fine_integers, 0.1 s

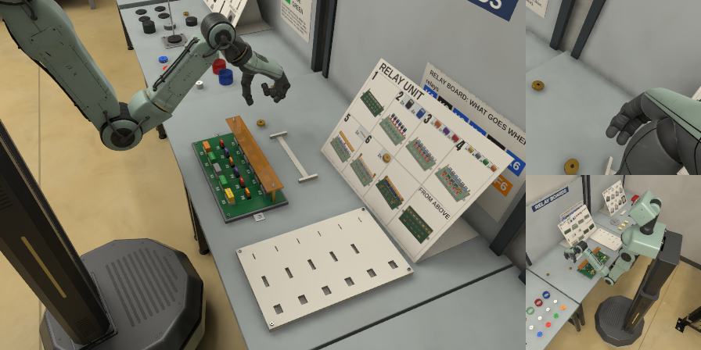R 577 -72 120, 0 3 -100, 97 -25 -1, 57, tips 20 17 149, 31 92 150, 8 93 150, -13 49 80. Base. Camera 37 -896 784, 39 59 -71, 84 -55 -1
57697,-7168,12021,-24625,-19133,-324,5700,1983,1651,14875,3078,9206,14985,818,9316,14978,-1335,4862,7988,0,0,0

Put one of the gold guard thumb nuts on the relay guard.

61079,-3526,11512,-24773,-19077,-370,4303,1983,2551,14875,3078,8706,14985,818,8816,14978,-1336,4855,7928,14,0,-1
